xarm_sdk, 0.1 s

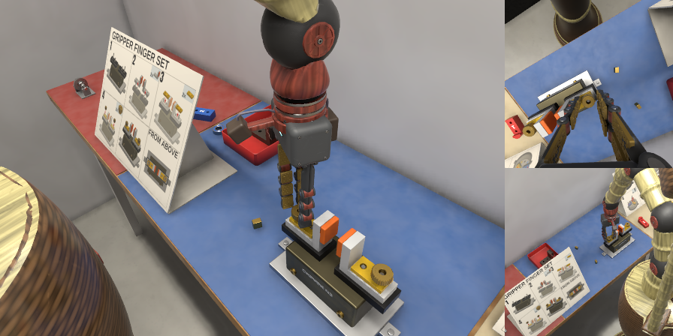R 430 -254 139, 0 0 -100, 66 75 0, 35. Camera 100 -436 554, 58 47 -66, 57 -82 -9
arm.set_servo_cartesian([430.1, -254.1, 139.0, 180.0, -0.1, 138.7])
arm.set_gripper_position(223)

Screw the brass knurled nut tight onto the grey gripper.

arm.set_servo_cartesian([429.6, -255.0, 139.4, 180.0, -0.2, 166.2])
